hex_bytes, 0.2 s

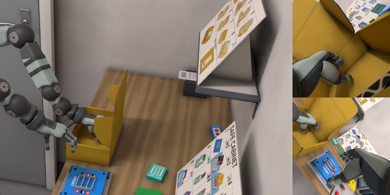R -185 883 1029, 17 99 1, 99 -17 3, 70, tips 12 -2 105, 18 80 106, 3 80 106, -11 81 102. L -50 995 1227, 51 85 -11, -84 52 11, 40, tips 12 -13 104, 17 -66 106, 4 -65 105, -11 -66 102. Base. Camera 1812, 6 54 84, 99 -10 0

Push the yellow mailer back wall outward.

80080080080080080022180080080080080080080080080080080080081074A86C7FF7EF7E9805800800800800800800800800800800800800800800800
